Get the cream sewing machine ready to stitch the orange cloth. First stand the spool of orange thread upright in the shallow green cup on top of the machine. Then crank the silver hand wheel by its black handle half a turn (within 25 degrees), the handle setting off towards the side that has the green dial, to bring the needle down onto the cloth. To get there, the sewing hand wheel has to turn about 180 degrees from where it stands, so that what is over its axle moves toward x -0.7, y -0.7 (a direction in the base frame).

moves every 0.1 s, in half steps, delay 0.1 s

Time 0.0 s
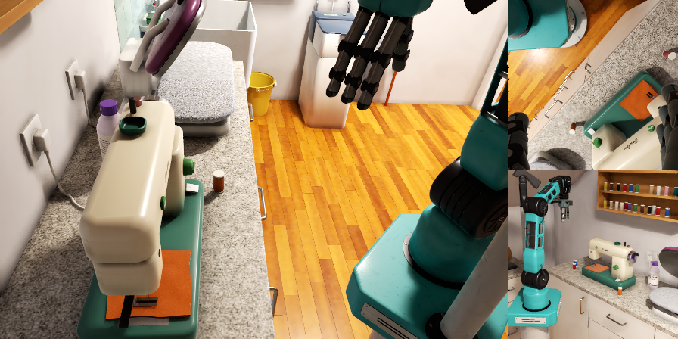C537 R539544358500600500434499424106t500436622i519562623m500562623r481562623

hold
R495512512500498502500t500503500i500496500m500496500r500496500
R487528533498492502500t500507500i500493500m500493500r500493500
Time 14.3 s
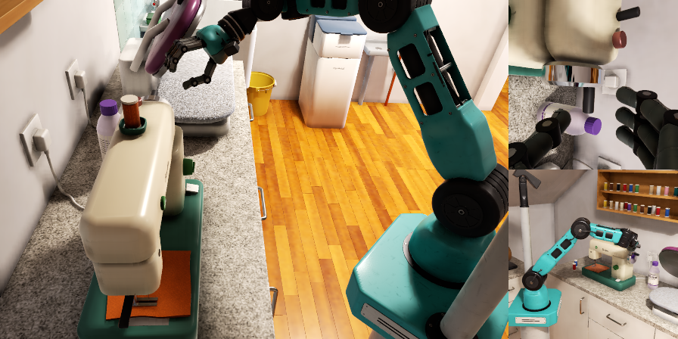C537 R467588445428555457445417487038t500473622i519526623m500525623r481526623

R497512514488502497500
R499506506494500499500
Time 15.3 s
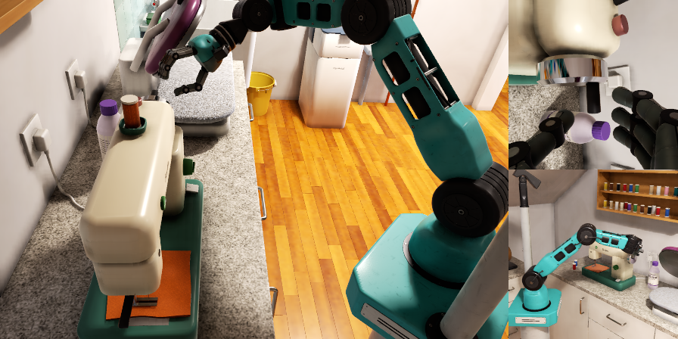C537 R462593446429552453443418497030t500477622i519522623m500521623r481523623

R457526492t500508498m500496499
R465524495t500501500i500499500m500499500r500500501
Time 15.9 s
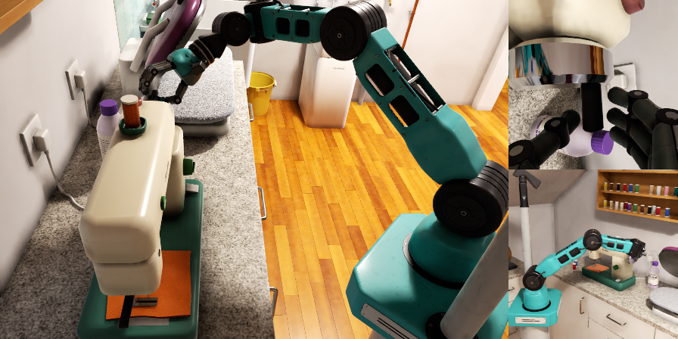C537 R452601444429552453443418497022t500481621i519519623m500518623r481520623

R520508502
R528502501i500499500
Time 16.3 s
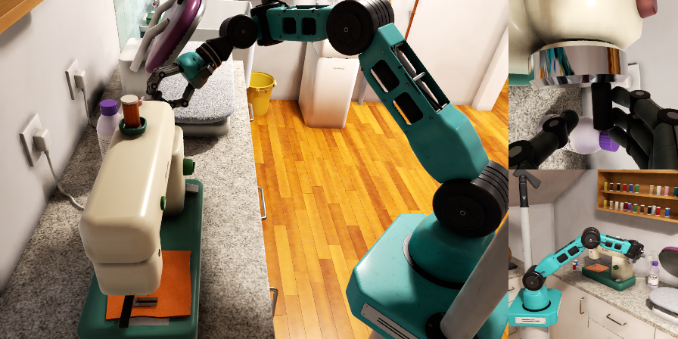C537 R456602444428551453443418497024t500480621i519521623m500519623r481519623

R528506501i500497500
R528510501m500499500
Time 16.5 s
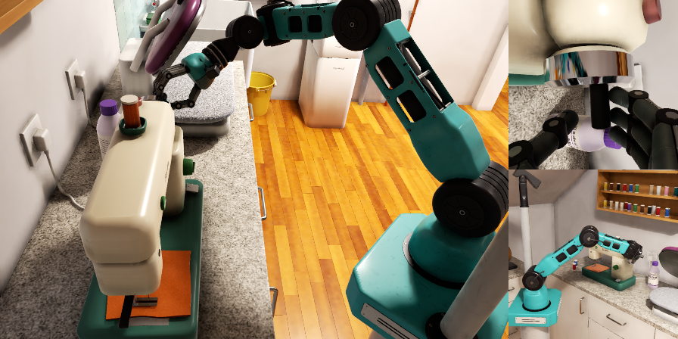C537 R460602445428551453443418497025t500480621i519519623m500520623r481519623

R524516502i500499500
R520522502
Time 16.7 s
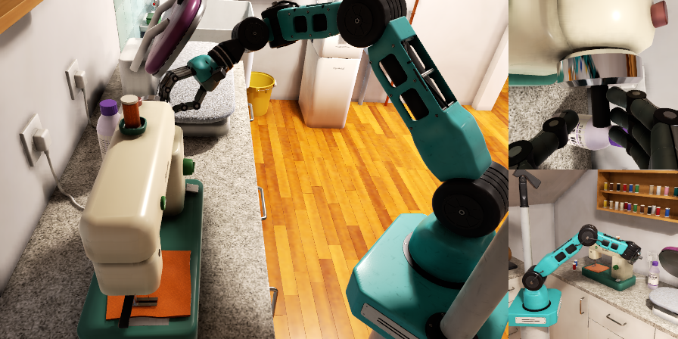C537 R463604445428551453443418497026t500480621i519518623m500520623r481519623

R512528501i500501500
R504530500m500497500
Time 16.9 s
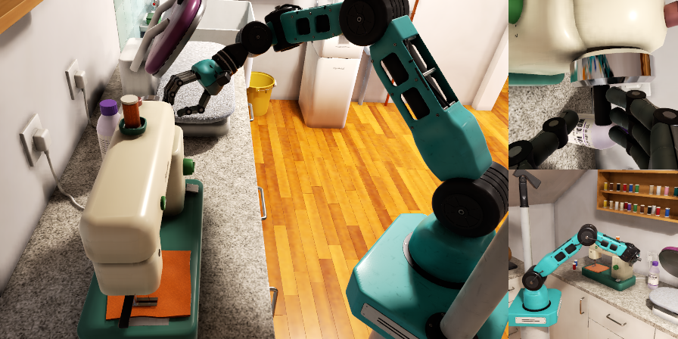C537 R464606445428551453443418497026t500480621i519518623m500520623r481519623

R498532500
R492530501
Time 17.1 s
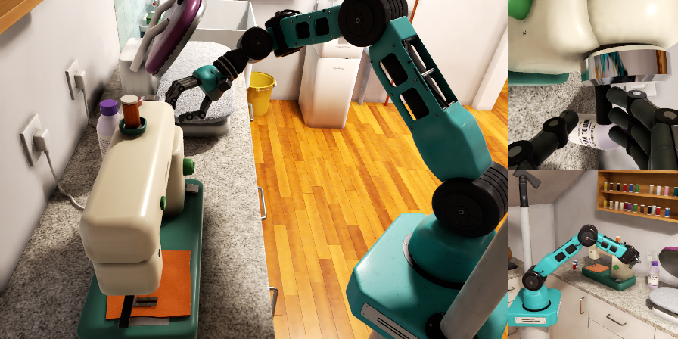C537 R465610445428551453443418497025t500480621i519519623m500519623r481519623

R488528499
R484524497m500497499
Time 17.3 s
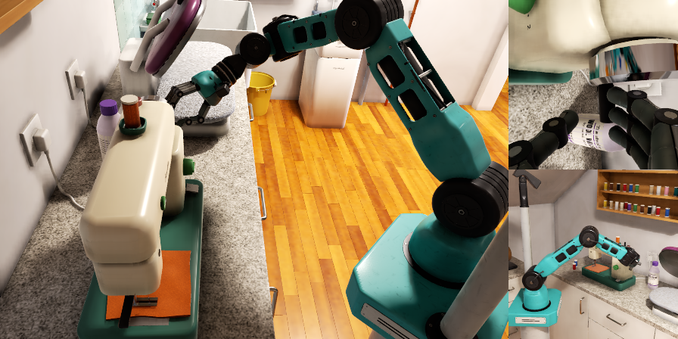C537 R464613445428551453443418497026t500480621i519519623m500520624r481519623

R482518498m500496499
R484510499m500496499
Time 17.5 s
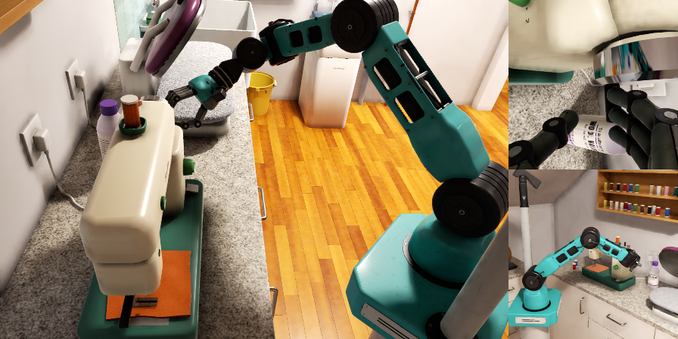C537 R462615445428551453443418497025t500480621i519519623m500520624r481519623

R490504499
hold
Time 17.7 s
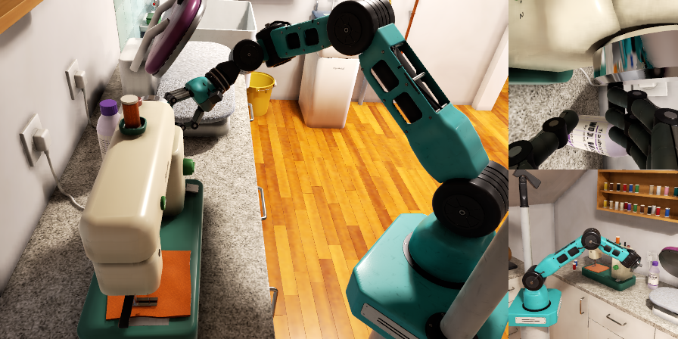C537 R460616445429552453443418497022t500480621i519519623m500516623r481519623

Rm500501500
hold
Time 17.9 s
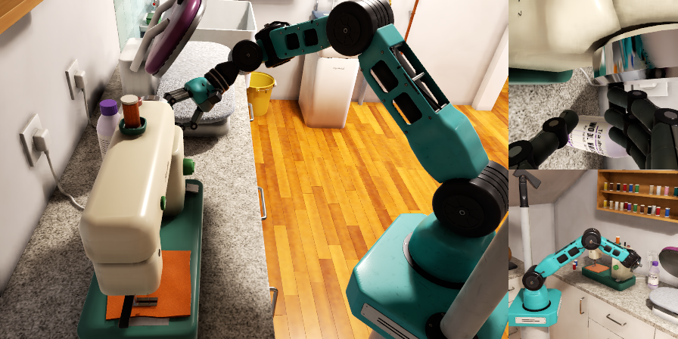C537 R460616444429552453443418497021t500480621i519519623m500516623r481519623

R502498502t500498501i500502500m500505500r500502500
R516486505t500494500i500506500m500509500r500505500
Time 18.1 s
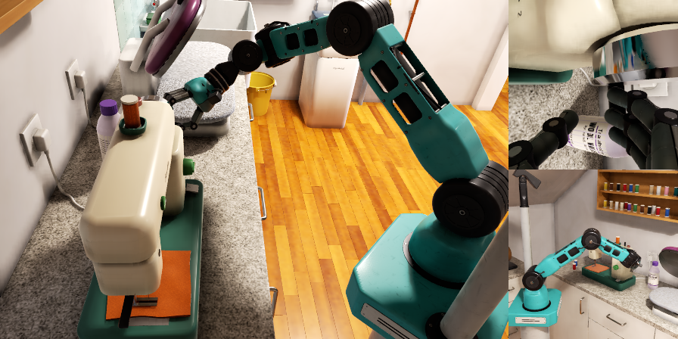C537 R460616444429552453443418497022t500480621i519519623m500516623r481519623

R533472507t500491500i500509500m500512500r500508500
R543462512t500489500i500511500m500512500r500511500
